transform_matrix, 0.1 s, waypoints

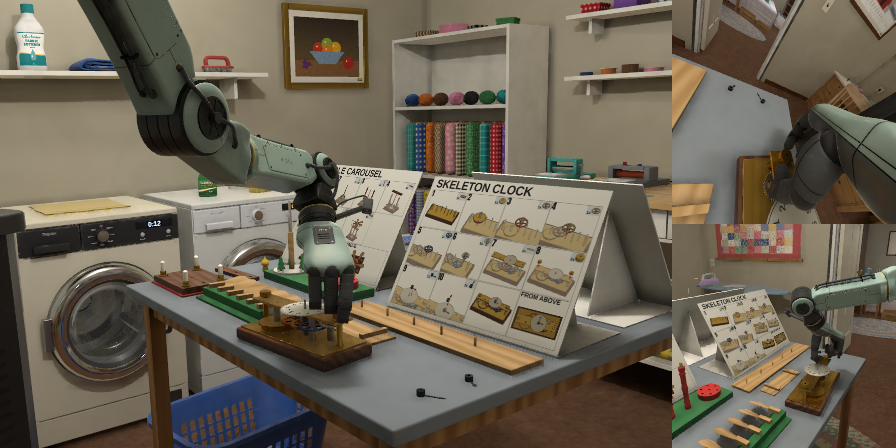R 505 -94 71, 0 0 -100, -79 -61 0, 15, tips 22 33 128, 24 80 131, 8 53 83, -13 49 75. Base. Camera -456 -642 415, 86 49 -16, 49 -87 -3
matrix: 0.615 -0.789 0.002 0.505 -0.789 -0.615 0.004 -0.094 -0.002 -0.004 -1.000 0.071; gripper: 0.015; thumb: 0.022 0.033 0.128; index: 0.024 0.080 0.131; middle: 0.008 0.053 0.083; ring: -0.013 0.049 0.075
base: 0.000 0.000 0.000

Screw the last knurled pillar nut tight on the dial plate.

matrix: 0.979 -0.203 0.001 0.503 -0.203 -0.979 0.000 -0.096 0.000 -0.001 -1.000 0.073; middle: 0.008 0.052 0.089; ring: -0.014 0.049 0.079
base: 0.001 0.000 0.001
